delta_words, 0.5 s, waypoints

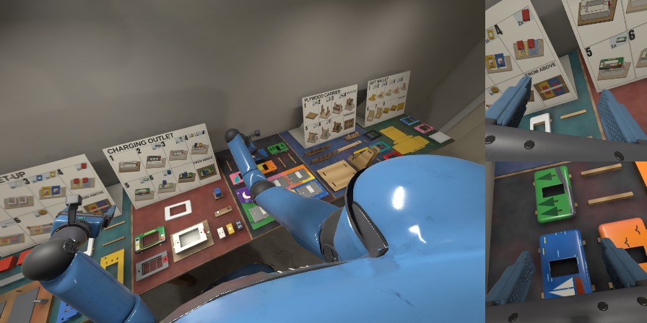R 93 671 639, 63 73 27, 40 -1 -92, 86. L -487 508 222, -42 55 72, 85 51 11, 86. Base. Camera 728, 0 77 64, 100 0 0

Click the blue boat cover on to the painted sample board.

R left 5 down 3 away 12 tipaway 0 L right 0 B500500500
